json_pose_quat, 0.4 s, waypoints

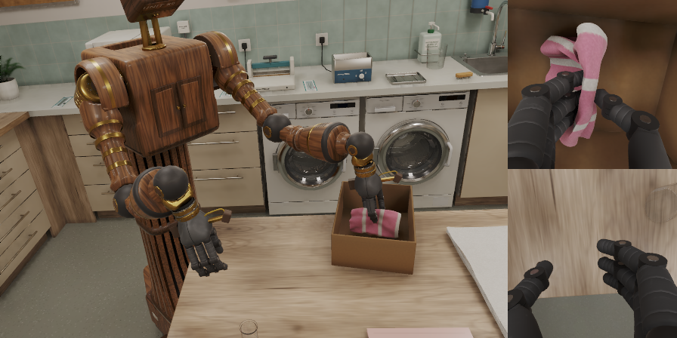R 660 -260 166, 23 20 -95, 71 -70 2, 54, tips 0 -57 145, 23 14 146, 0 14 147, -23 19 146. L 759 248 85, 19 8 -98, 54 -84 4, 1, tips 0 9 144, 23 -11 147, 0 -9 146, -23 -12 146. Camera 1355 -665 827, -69 55 -47, 65 75 -9
{"right": {"position": [0.660, -0.260, 0.166], "rotation": [0.047, -0.912, -0.382, -0.144], "gripper": 0.054, "thumb": [0.000, -0.057, 0.145], "index": [0.023, 0.014, 0.146], "middle": [0.000, 0.014, 0.147], "ring": [-0.023, 0.019, 0.146]}, "left": {"position": [0.759, 0.248, 0.085], "rotation": [0.011, -0.953, -0.284, -0.105], "gripper": 0.001, "thumb": [0.000, 0.009, 0.144], "index": [0.023, -0.011, 0.147], "middle": [0.000, -0.009, 0.146], "ring": [-0.023, -0.012, 0.146]}}

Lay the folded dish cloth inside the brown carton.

{"left": {"position": [0.770, 0.231, 0.067], "rotation": [-0.006, -0.952, -0.286, -0.113], "gripper": 0.000, "thumb": [0.000, 0.004, 0.142], "middle": [0.000, -0.003, 0.143], "ring": [-0.023, -0.011, 0.146]}}
